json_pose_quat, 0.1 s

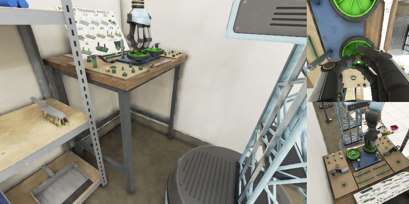R 600 -90 884, 0 0 -100, -99 14 0, 13, tips 0 -18 175, 30 6 176, 0 18 178, -30 2 176. Base. Camera 146 586 1012, 40 -78 -49, -88 -48 3
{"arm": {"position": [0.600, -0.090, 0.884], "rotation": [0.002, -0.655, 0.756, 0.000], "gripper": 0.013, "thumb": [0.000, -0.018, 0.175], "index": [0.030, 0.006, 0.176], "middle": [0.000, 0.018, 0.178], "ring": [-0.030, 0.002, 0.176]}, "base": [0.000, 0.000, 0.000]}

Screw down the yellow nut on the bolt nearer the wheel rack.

{"arm": {"rotation": [0.002, -0.645, 0.764, 0.000], "gripper": 0.000, "thumb": [0.000, -0.013, 0.173], "middle": [0.000, 0.011, 0.176]}}
